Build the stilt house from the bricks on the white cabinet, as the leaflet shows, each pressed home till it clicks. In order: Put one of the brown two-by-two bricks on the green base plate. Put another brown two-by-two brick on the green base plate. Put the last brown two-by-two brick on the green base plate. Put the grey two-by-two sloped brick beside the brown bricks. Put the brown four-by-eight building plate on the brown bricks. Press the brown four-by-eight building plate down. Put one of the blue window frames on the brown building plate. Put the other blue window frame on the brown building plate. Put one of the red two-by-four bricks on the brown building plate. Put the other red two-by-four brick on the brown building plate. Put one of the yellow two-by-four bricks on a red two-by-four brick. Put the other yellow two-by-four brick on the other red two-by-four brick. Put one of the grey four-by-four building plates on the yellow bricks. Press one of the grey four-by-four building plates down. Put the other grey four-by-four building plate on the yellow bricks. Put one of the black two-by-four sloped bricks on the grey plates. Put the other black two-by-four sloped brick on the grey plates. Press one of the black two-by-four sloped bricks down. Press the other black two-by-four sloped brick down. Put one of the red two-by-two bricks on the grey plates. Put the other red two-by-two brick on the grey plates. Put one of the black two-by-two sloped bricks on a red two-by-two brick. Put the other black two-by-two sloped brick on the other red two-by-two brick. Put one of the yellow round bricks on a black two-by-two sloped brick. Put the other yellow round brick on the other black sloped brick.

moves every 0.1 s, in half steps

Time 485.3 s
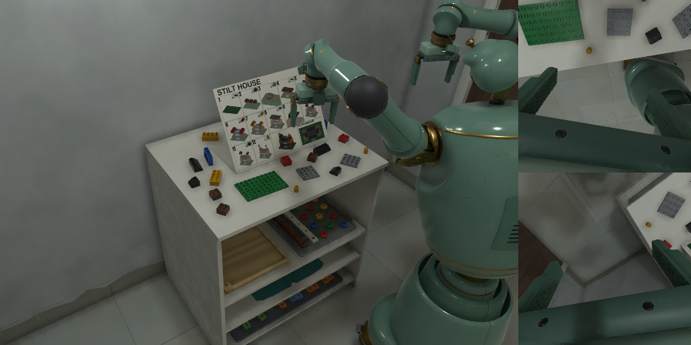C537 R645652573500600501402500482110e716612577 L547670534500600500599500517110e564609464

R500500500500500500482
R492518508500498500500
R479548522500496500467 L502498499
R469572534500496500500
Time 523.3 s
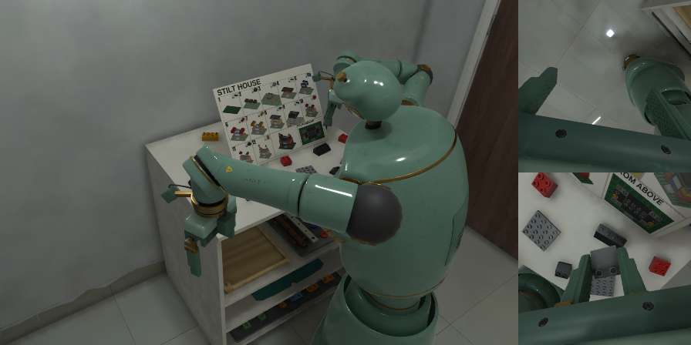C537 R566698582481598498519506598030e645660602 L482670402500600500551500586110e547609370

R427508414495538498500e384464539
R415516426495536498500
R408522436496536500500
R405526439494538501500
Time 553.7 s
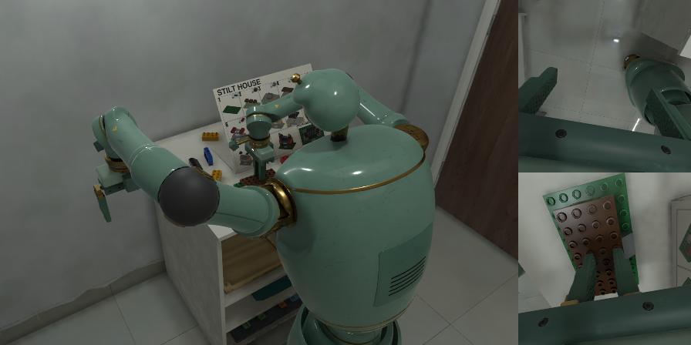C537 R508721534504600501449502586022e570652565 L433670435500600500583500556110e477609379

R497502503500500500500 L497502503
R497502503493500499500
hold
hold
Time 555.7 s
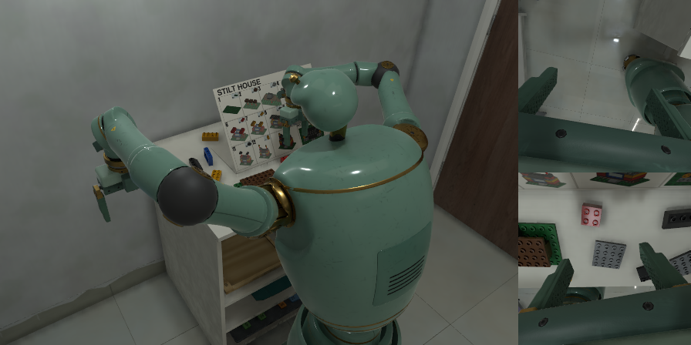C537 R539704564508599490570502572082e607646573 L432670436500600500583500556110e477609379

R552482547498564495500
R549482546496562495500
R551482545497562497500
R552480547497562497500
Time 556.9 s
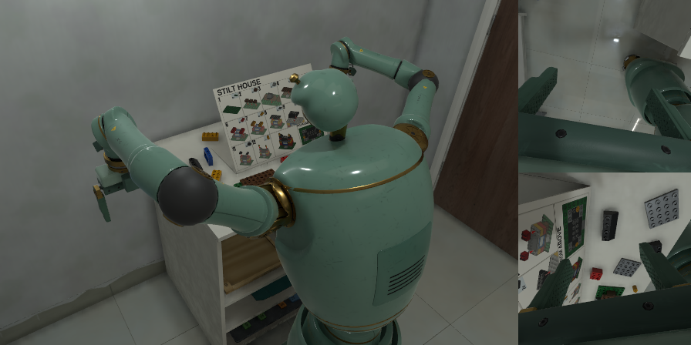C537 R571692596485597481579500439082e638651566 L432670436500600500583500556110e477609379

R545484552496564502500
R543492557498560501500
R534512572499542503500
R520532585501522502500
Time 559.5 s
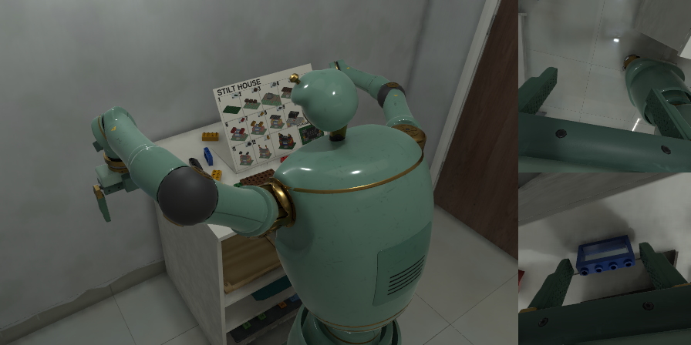C537 R570725630478597487550500413082e617665574 L432670436500600500583500556110e477609379

hold
R502498499
R502498499500500500460
R502498499500500500490
R500498500500500500490
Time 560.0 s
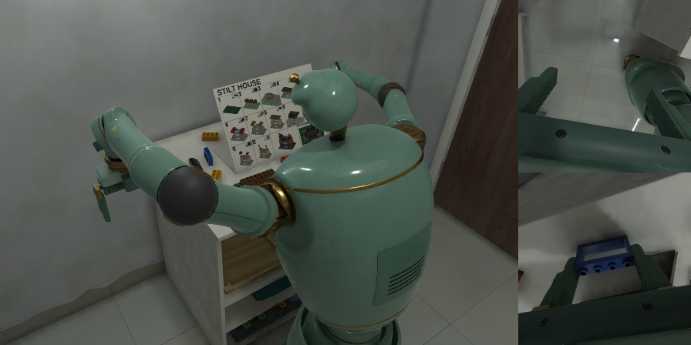C537 R570725630478597487550500413063e617666574 L432670436500600500583500556110e477609379

R500498500500500500490
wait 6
R502500499
hold
hold
hold
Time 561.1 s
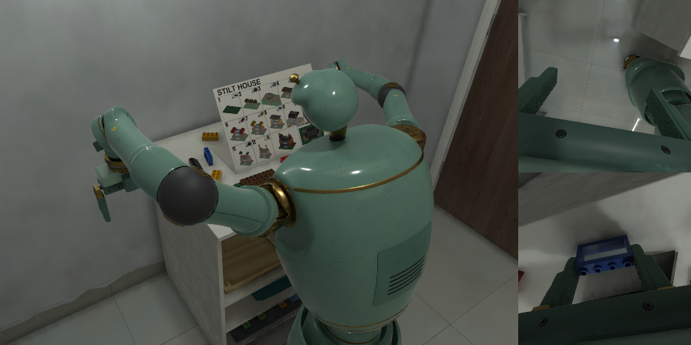C537 R570725630478597487550500413063e617666574 L432670436500600500583500556110e477609379

R508462488
R517426475
R529410457e571452482
R537416440
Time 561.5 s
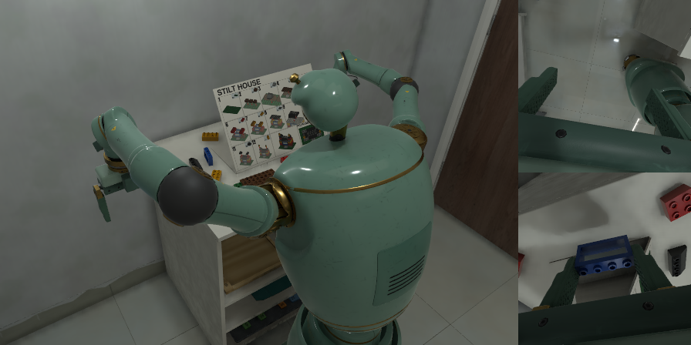C537 R573713626478597488550501413063e626660572 L432670436500600500583500556110e477609379

R539420430
R535424425498498501500
R514438417498494501500
R490456408497488499500
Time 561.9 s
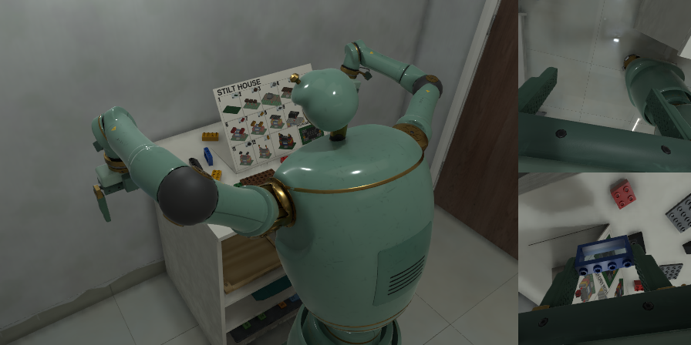C537 R579697608477597488552501414063e642654565 L432670436500600500583500556110e477609379

R467478412496476495500
R454494422496466495500
R448506427498462495500
R445510426498462496500
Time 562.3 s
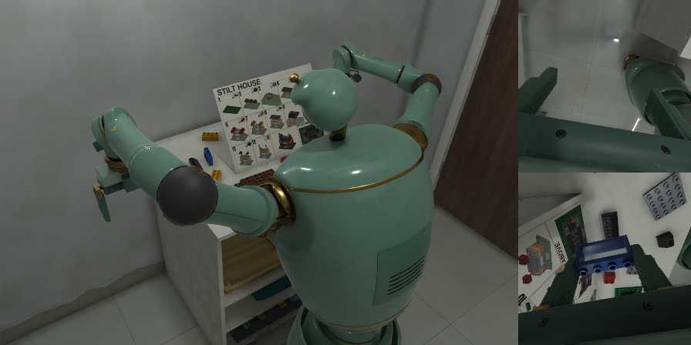C537 R569697592485597482570498429063e641653565 L432670436500600500583500556110e477609379

R444510429500462496500
R445508430500462496500
R446510432500462496500
R446510432498462496500e450488516
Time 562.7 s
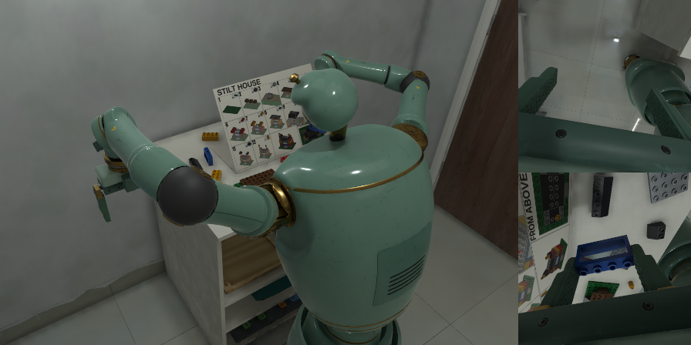C537 R559699579492598480585496447063e632653569 L432670436500600500583500556110e477609379

R446512432500462496500
R446510432501462497500
R446510432501462497500
R446510432501462497500
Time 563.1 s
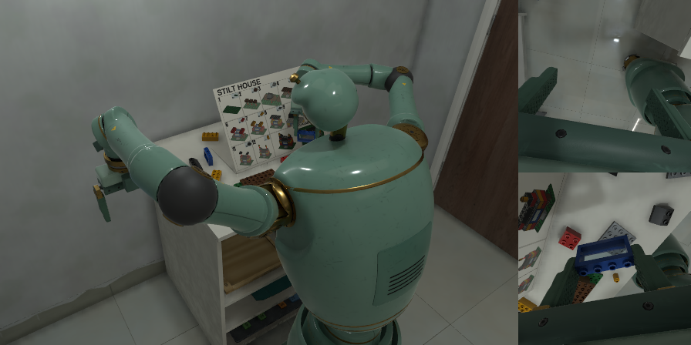C537 R546702564502598479597493476063e619651572 L432670436500600500583500556110e477609379

R446510432503462497500
R444510433503462497500
R444508433503462497500
R447510434504462498500
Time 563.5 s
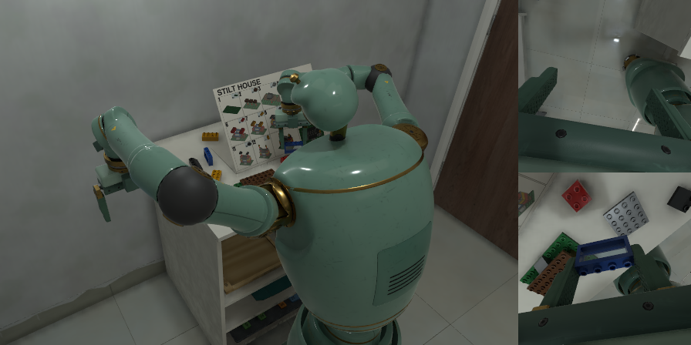C537 R534704550511598484599490504063e602649573 L432670436500600500583500556110e477609379

R447510434504464498500
R445512435502464499500
R445512435502462499500
R445512435504462498500
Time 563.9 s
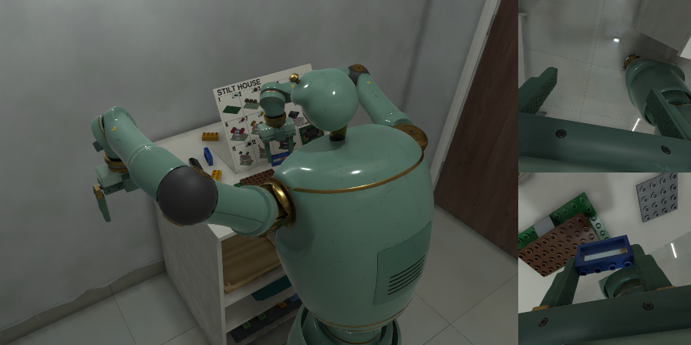C537 R524706538515598489596488527063e584648570 L432670436500600500583500556110e477609379

R446512437504462498500
R447518440504466500500
R457526453503476501500
R472532467503486501500
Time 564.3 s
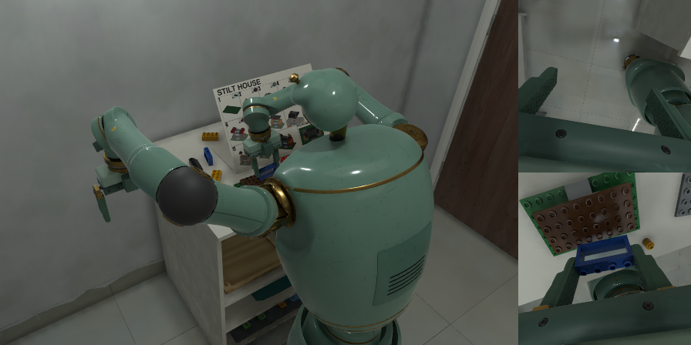C537 R513711525519598496586486549063e567648563 L432670436500600500583500556110e477609379

R486522482
hold
hold
hold
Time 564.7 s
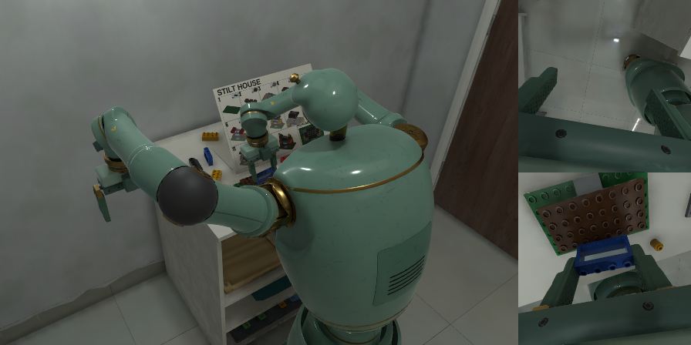C537 R512713524518598496585486550063e564650561 L432670436500600500583500556110e477609379

hold
R501504502
R501510502
R501512502
R500508500
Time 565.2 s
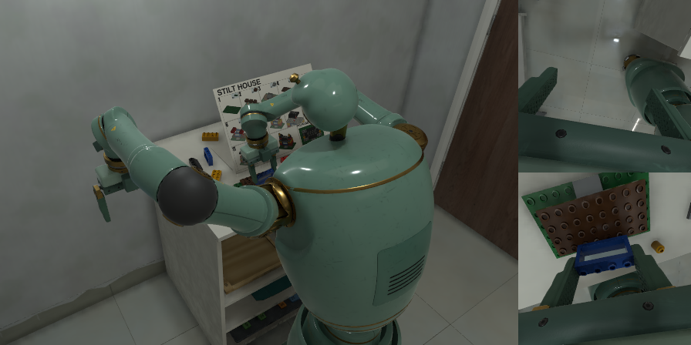C537 R512715524518598496585486550063e564651561 L432670436500600500583500556110e477609379

R500504500
R500502500
R503502503
R506500504
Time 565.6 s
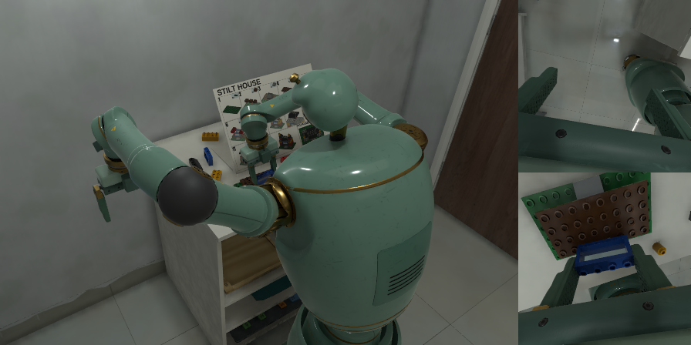C537 R512716524518598496585486550063e564652562 L432670436500600500583500556110e477609379

R505500506
R500500509497500499500
R500502509494500501500
R501506508490500502500
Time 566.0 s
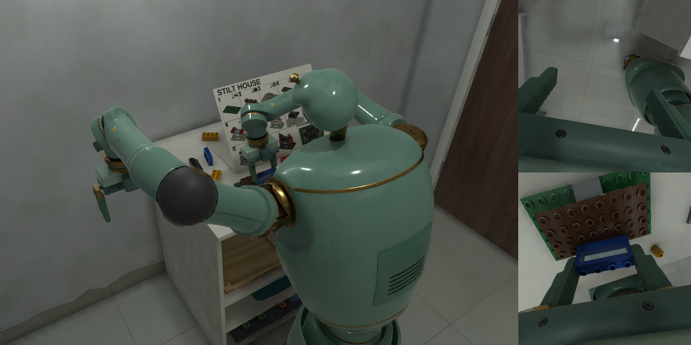C537 R512716526518598494585487551063e566652562 L432670436500600500583500556110e477609379

R503506507485500505500
R502508505480500504500
R502510505480500504500
R502512504485500505500
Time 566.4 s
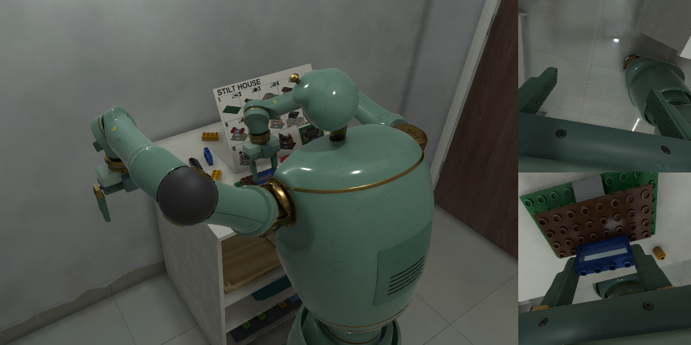C537 R512717527515597483586495552063e571657566 L432670436500600500583500556110e477609379

R501516502491500504500
R501518502
hold
hold
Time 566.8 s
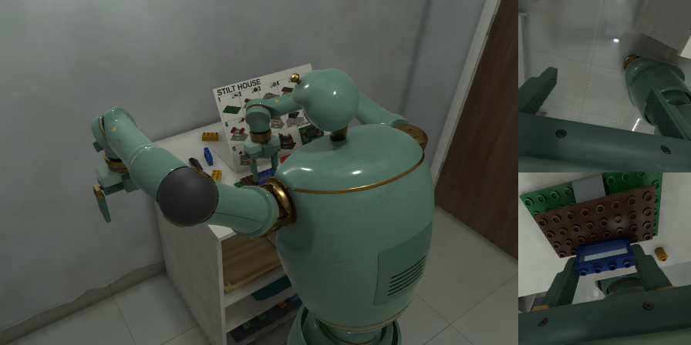C537 R512717527513596477586500552063e572658567 L432670435500600500583500556110e477609379

R500508500
R502500499
hold
hold
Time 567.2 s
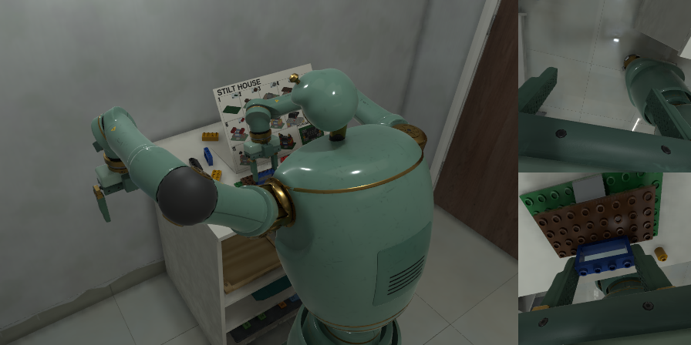C537 R512717527513596477586501552063e572658567 L432670436500600500583500556110e477609379

hold
R500500500
R500500500500500500514
R500500500502500499510
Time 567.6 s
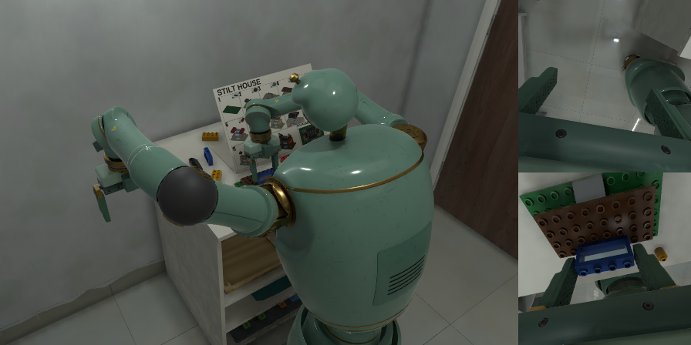C537 R512717527513596477586501552077e572658567 L432670436500600500583500556110e477609379

hold
hold
R502498499
hold
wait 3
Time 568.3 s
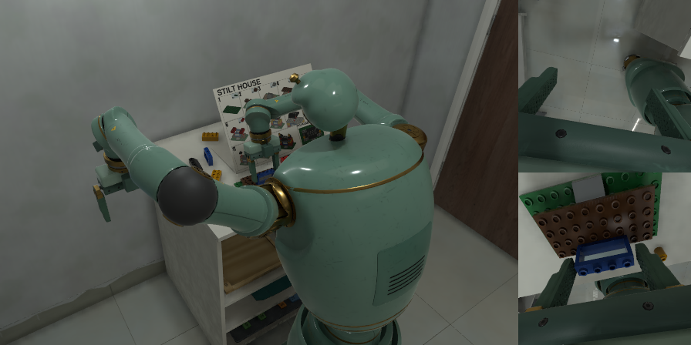C537 R513717527514597478586500552073e572658567 L432670436500600500583500556110e477609379

R500480500
R500458500500500500509
R500444500
R499444498
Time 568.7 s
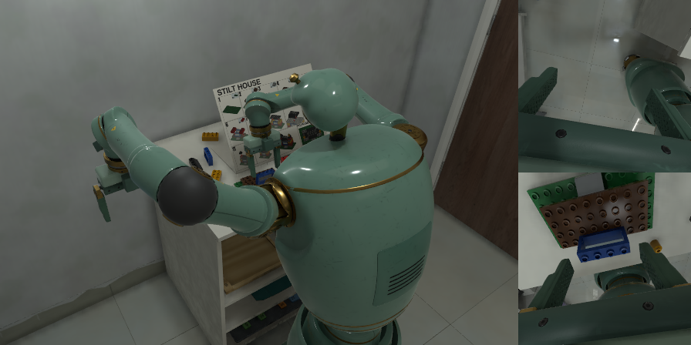C537 R512710527514597478586500552082e572654566 L432670436500600500583500556110e477609379

R499464498
hold
R500498500
hold
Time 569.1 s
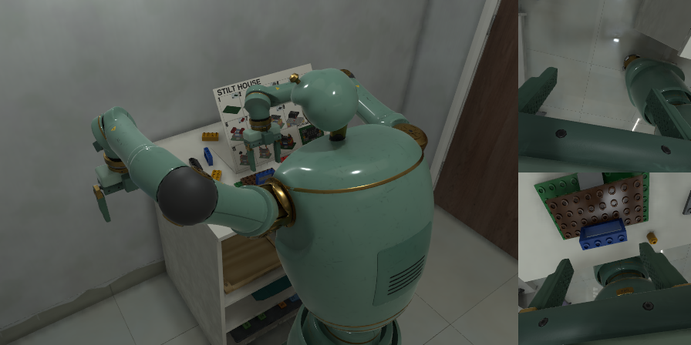C537 R512706527514597478586500552082e572651566 L432670436500600500583500556110e477609379

hold
hold
B501504505
B503516519
B506532537
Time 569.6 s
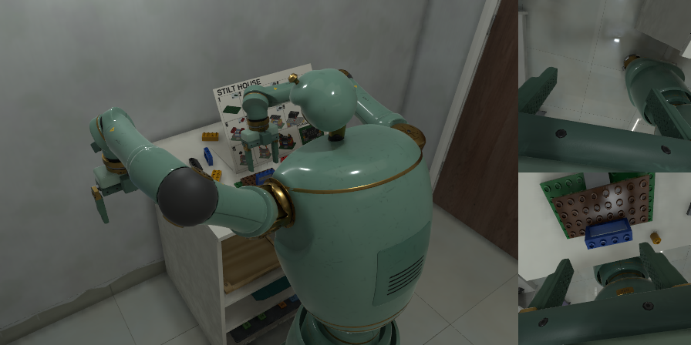C537 R508706525514597478585500553082e567651565 L431669432500600499582501557110e476609376

B508544551
B509549557
B509547554
B507537543
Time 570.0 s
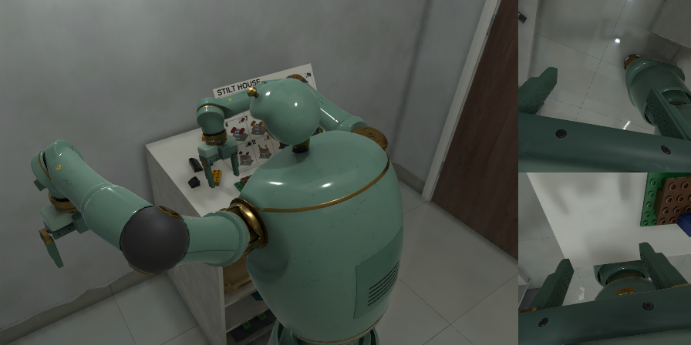C537 R480706508517597480576500564082e530651554 L416670405500600500573500568110e468609353

B504521525
R506498504498500501500
hold
hold
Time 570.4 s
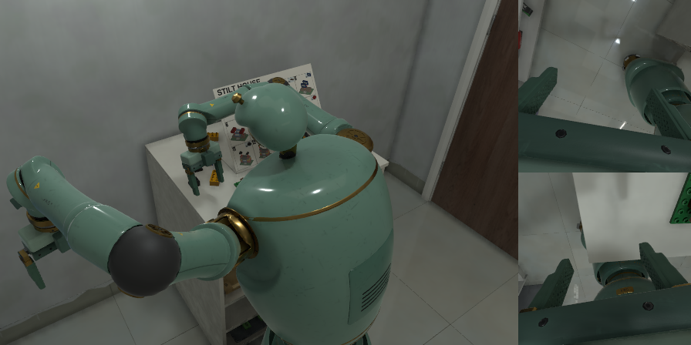C537 R469705499518596481572500569082e520651550 L411670392500600500569500572110e467609346

hold
hold
hold
hold
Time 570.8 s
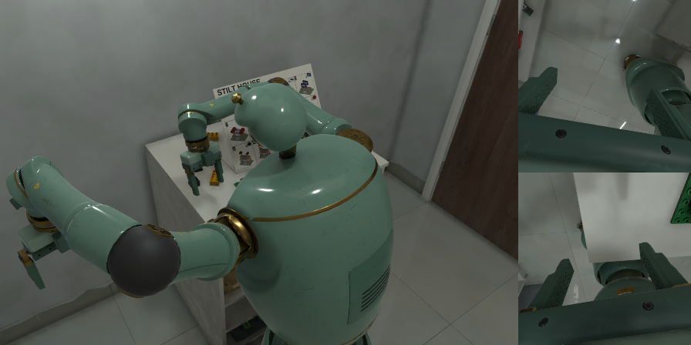C537 R469705499518596481572500569082e520651550 L411670392500600500569500572110e467609346

hold
R500500504500498500500
R498502529500486500500
R495506557500474500500
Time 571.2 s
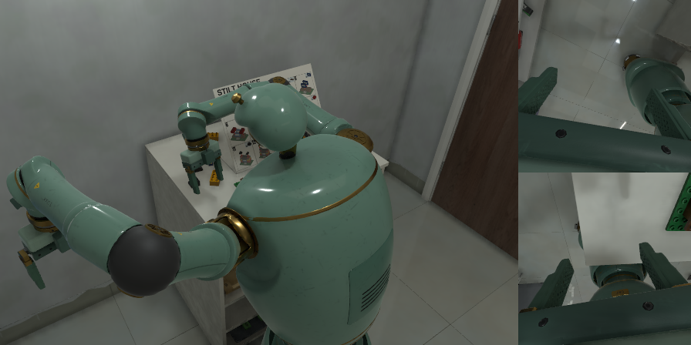C537 R469706503519596482568500574082e520651550 L411670392500600500569500572110e467609346

R493506573500466500500
R493508578500464500500
R491506578501464502500
R494506579501464502500
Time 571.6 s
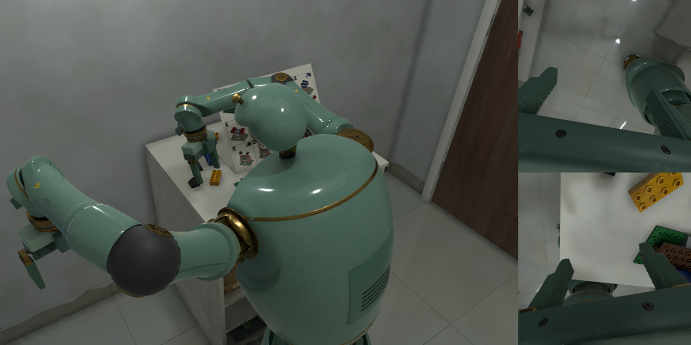C537 R467708519523596487547501588082e522648551 L411670392500600500569500572110e467609346

R494504579502464499500
R491506578502464499500
R490506577500462500500
R491508578501462502500
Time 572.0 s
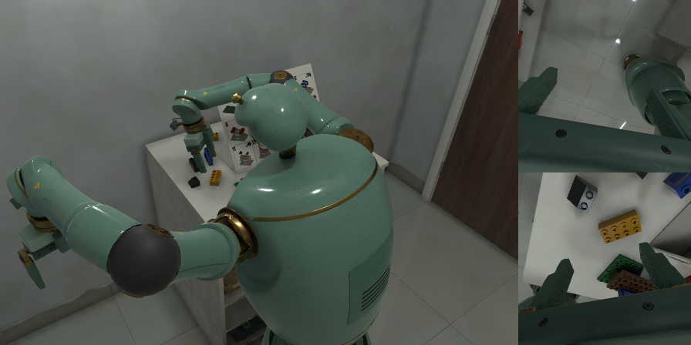C537 R466709536526596493522501598082e522645550 L411670392500600500569500572110e467609346

R492506580503464501500
R494508579503464501500
R491508578500464500500
R490508577500464500500
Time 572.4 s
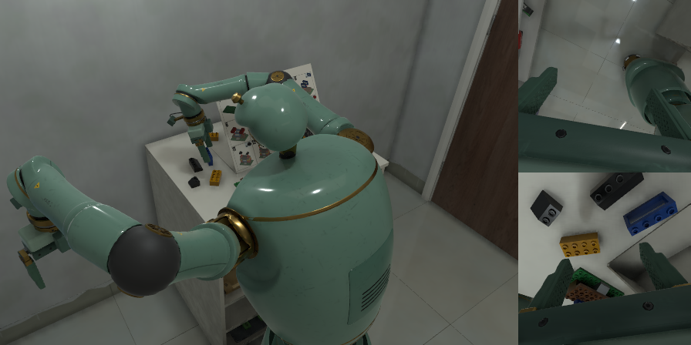C537 R464711553527596500496501600082e521645549 L411670392500600500569500572110e467609346

R489510575502464499500
R489514573503464501500
R491524559501468502500
R495530544501476502500
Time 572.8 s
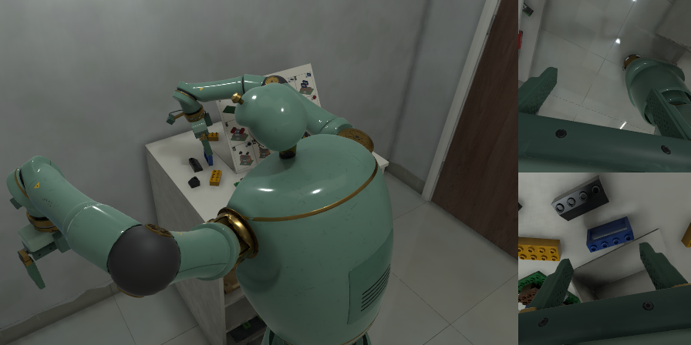C537 R462715566526596507472501596082e518648547 L411670392500600500569500572110e467609346

R497522523502486499500
hold
hold
R502500499501500502500
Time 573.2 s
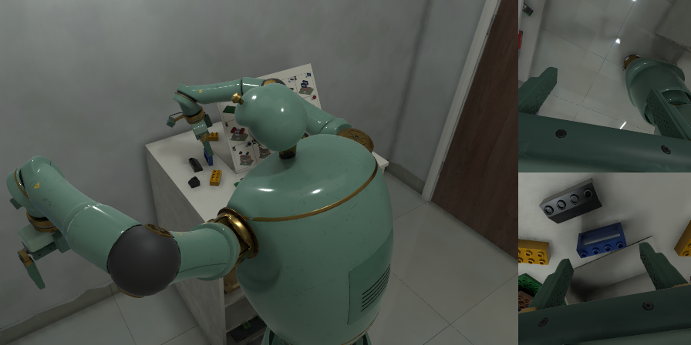C537 R462717568526596509468500595082e517650547 L411670392500600500569500572110e467609346

hold
hold
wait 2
R499498498
hold
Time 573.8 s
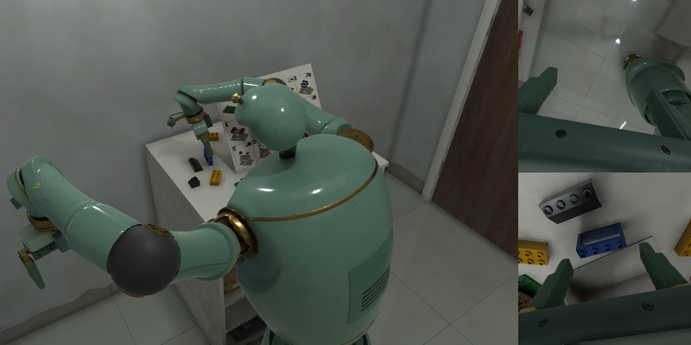C537 R462717568525596509468500595082e517650547 L411670392500600500569500572110e467609346

hold
hold
R503512497500494500500
R505526496500490500500
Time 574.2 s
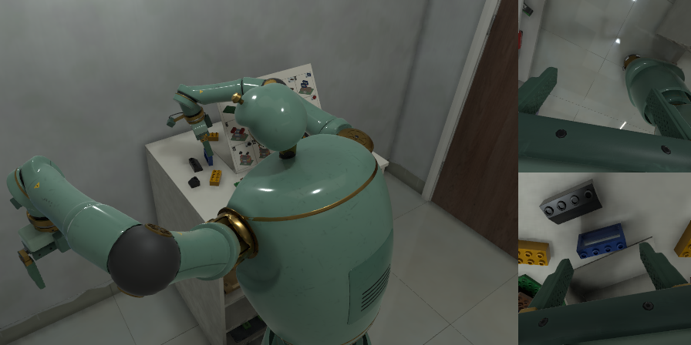C537 R462718568525596509467500594082e517651547 L411670392500600500569500572110e467609346

R505532496498492501500
R502528499
R500522500500498500500
R500516500
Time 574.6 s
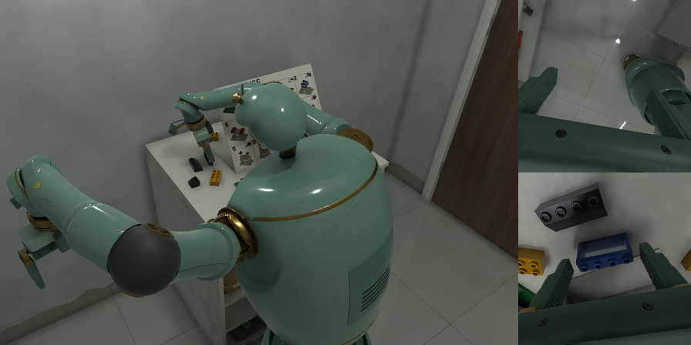C537 R462724568525596509463500593082e517654548 L411670392500600500569500572110e467609346

hold
R502502499
hold
R500498500500500500460
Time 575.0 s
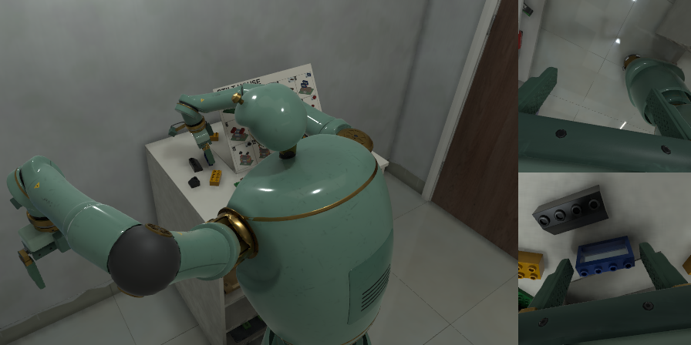C537 R462725568525596510463500593082e517654548 L411670392500600500569500572110e467609346

R500498500500500500460
R502498499500500500460
R502500499500500500490
R500500500500502500490
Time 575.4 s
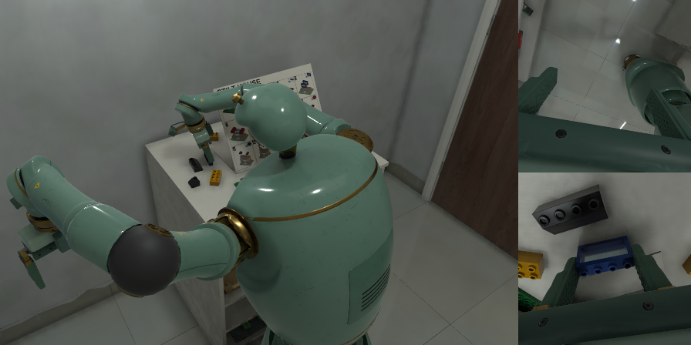C537 R462725568525596510463500593063e517654548 L411670392500600500569500572110e467609346

R500498500500500500490
R502498499500500500500
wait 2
R500500500
hold
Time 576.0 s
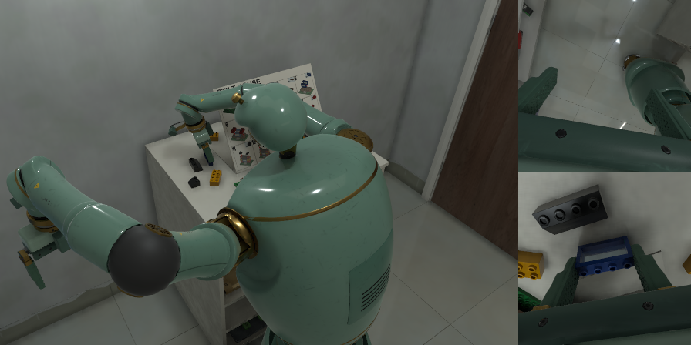C537 R462725568525596510463500593063e517654548 L411670392500600500569500572110e467609346

hold
R499470483501484502500
R499444463502468504500
R497438438501452506500
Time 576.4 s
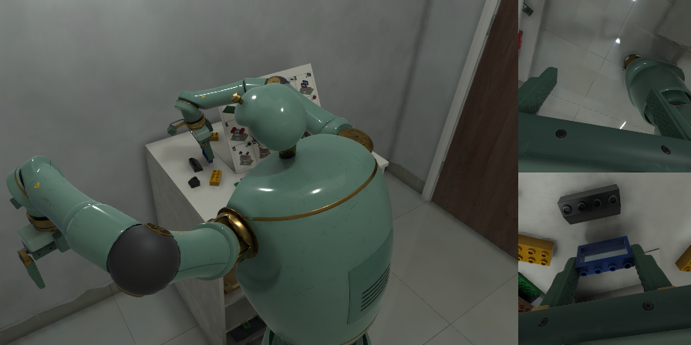C537 R462718563521597514450498587063e520649549 L411670392500600500569500572110e467609346

R495452419501442506500
R492460409500438509500
R492464403499438507500
R492464403497436508500
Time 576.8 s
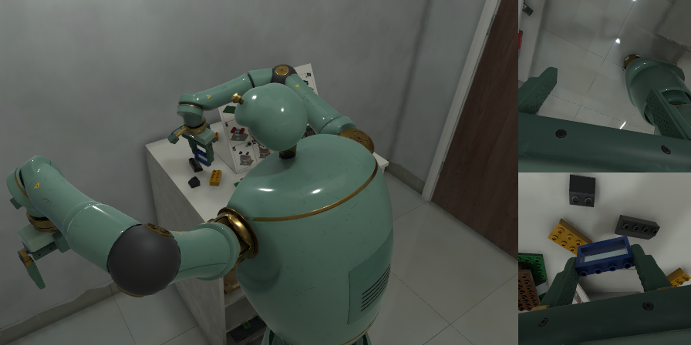C537 R460710544508597521417494556063e524640550 L411670392500600500569500572110e467609346

R492466403497436508500
R494464402495436509500
R493464400494436507500
R491464401494436505500
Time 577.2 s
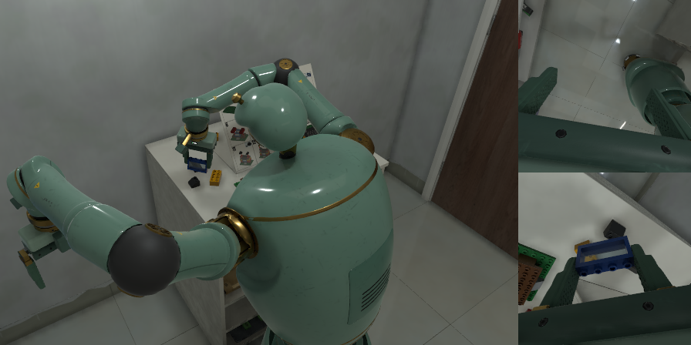C537 R458704527494598519402490519063e525635548 L411670392500600500569500572110e467609346

R493466400494438505500
R494466402494438505500
R495468410494442505500
R498480442495464502500
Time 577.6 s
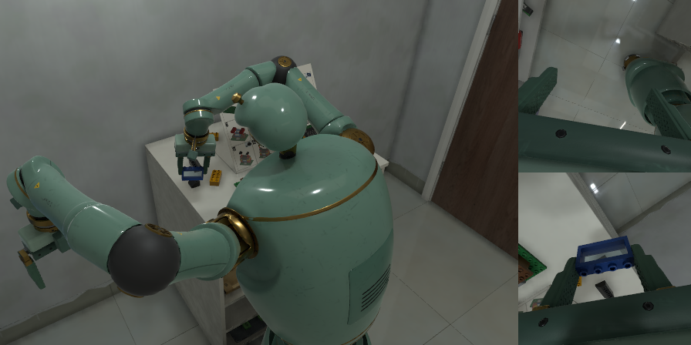C537 R456697507484598511404487476063e522631544 L411670392500600500569500572110e467609346

hold
R501498497
R500498500498500501500
R500498500
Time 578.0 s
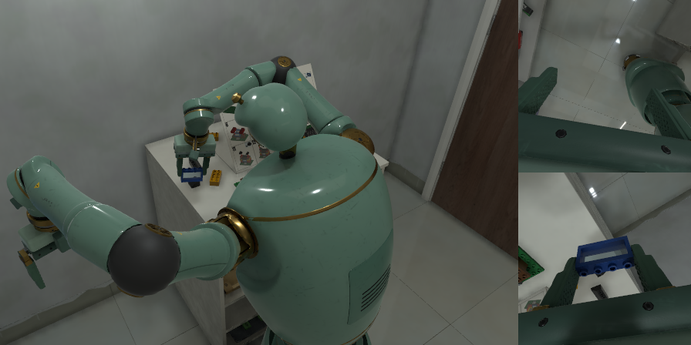C537 R456696504483598508405486471063e522631544 L411670392500600500569500572110e467609346

B499496502
B498487505
B496477508
B495468512
